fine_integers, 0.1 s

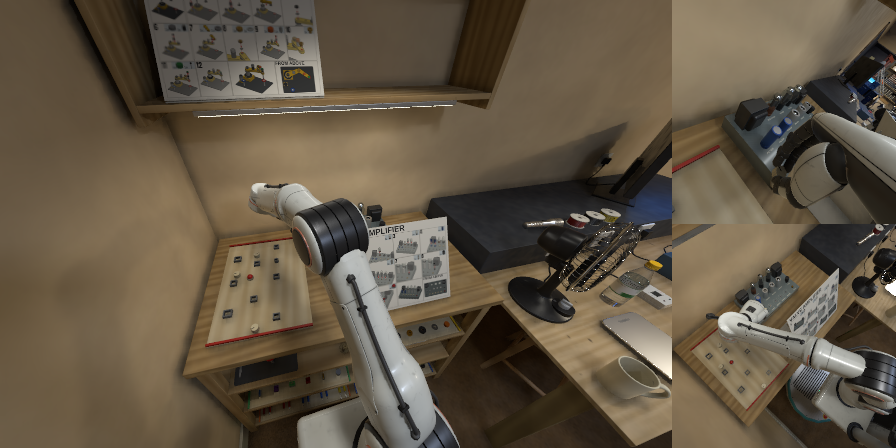R 731 60 935, 4 -2 -100, 29 -96 3, 14, tips 22 47 176, 34 81 178, 9 84 178, -14 61 79, -31 59 72. Base. Camera 26 134 1545, 77 -21 -61, -27 -96 0
73098,5977,93520,30820,4525,636,1385,2160,4736,17637,3404,8132,17766,906,8369,17824,-1425,6104,7946,-3108,5933,7207,0,0,0

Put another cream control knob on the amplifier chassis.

72060,1556,94112,30485,6500,644,10,2375,7884,16453,3069,6677,17192,801,6669,17027,-1445,6168,7957,-3047,5903,7250,-12,0,4
